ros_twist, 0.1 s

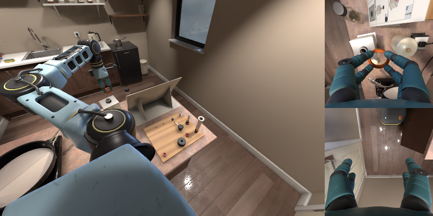R 485 -239 1285, 0 0 -100, 0 100 0, 112, tips 19 -66 131, 19 66 131, -19 66 131, -19 -66 131. L 104 708 1204, 1 -1 -100, -4 -100 1, 22, tips 19 19 130, 19 -19 130, -19 -21 130, -19 20 130. Base. Head 58 45. Camera 95 71 1580, 38 60 -71, 85 -53 0

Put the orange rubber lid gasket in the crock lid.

right_twist: {linear: {x: 0.000, y: 0.000, z: 0.000}, angular: {x: 0.00, y: 0.00, z: 0.00}}
right_gripper: {position: 0.112}
right_thumb: {thumb_x: 0.000, thumb_y: 0.000, thumb_z: 0.000}
right_index: {index_x: 0.000, index_y: 0.000, index_z: 0.000}
right_middle: {middle_x: 0.000, middle_y: 0.000, middle_z: 0.000}
right_ring: {ring_x: 0.000, ring_y: 0.000, ring_z: 0.000}
left_twist: {linear: {x: -0.033, y: 0.098, z: -0.090}, angular: {x: 0.00, y: 0.00, z: -0.03}}
left_gripper: {position: 0.007}
left_thumb: {thumb_x: 0.000, thumb_y: 0.000, thumb_z: 0.000}
left_index: {index_x: 0.000, index_y: 0.000, index_z: 0.000}
left_middle: {middle_x: 0.000, middle_y: 0.000, middle_z: 0.000}
left_ring: {ring_x: 0.000, ring_y: 0.000, ring_z: 0.000}
cmd_vel: {linear: {x: 0.000, y: 0.000}, angular: {z: 0.00}}
head: {pan: 0.00, tilt: 0.00}
